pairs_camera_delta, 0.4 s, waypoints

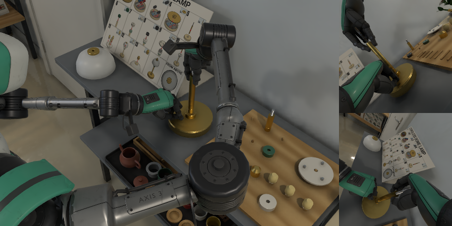R 65 -95 958, 1 72 70, -23 -68 70, 8, tips 13 35 124, 25 59 126, 6 58 125, -10 40 63, -21 39 57. L 22 16 1044, 47 48 75, -80 59 12, 0, tips 11 -53 119, 17 -57 127, 6 -44 69, -10 -42 61, -21 -40 56. Base. Camera 770, 1 -71 -71

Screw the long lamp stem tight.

R: position x=+0 y=+1 z=+2 rotation rx=+0.1 ry=+33.6 rz=+33.4 grip=-8 thumb thumb_x=+4 thumb_y=+16 thumb_z=-5 index index_x=-3 index_y=-10 index_z=-4 middle middle_x=+0 middle_y=-7 middle_z=-3 ring ring_x=+0 ring_y=+0 ring_z=-5 little little_x=+0 little_y=+1 little_z=-3 | L: position x=+1 y=+12 z=+18 rotation rx=-0.6 ry=-1.6 rz=+1.1 grip=+1 thumb thumb_x=+4 thumb_y=+5 thumb_z=+3 index index_x=+1 index_y=+15 index_z=-5 middle middle_x=+0 middle_y=+0 middle_z=+0 ring ring_x=+0 ring_y=+0 ring_z=-1 little little_x=+0 little_y=+0 little_z=-1 | base forward=+0 left=+0 turn_left=+0.0
